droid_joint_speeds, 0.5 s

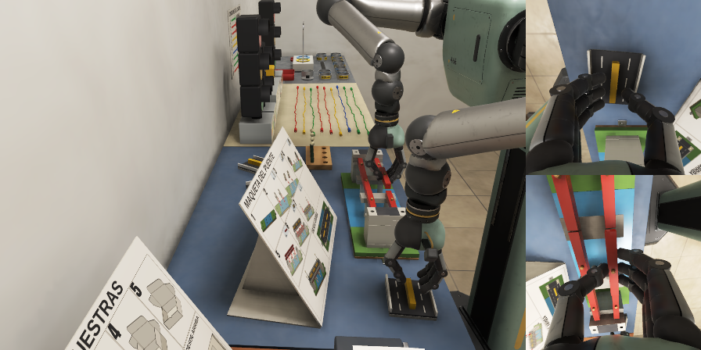R joints 100 5 -110 124 -67 0 32, 306 10 119, -6 0 -100, -99 9 6, 9, tips 0 -14 145, 23 13 146, 0 12 146, -23 12 146. L joints 93 78 -117 126 -69 -14 -55, 347 376 60, 0 0 -100, 98 -19 0, 24, tips 0 22 145, 23 -20 146, 0 -20 147, -23 -20 146. Torso joints 719. Base. Camera 651 1081 636, -1 -90 -43, -100 3 -3

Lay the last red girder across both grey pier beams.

[-0.02, -0.01, -0.02, -0.01, 0.01, -0.03, -0.01, 1.00, 0.000, 0.000, 0.000, 0.000, 0.000, 0.000, 0.000, 0.000, 0.000, 0.000, 0.000, 0.000, 0.00, 0.00, 0.00, 0.00, 0.00, 0.00, 0.00, 0.81, 0.000, 0.000, 0.000, 0.000, 0.000, 0.000, 0.000, 0.000, 0.000, 0.000, 0.000, 0.000, 0.000, 0.000, 0.000, 0.000]
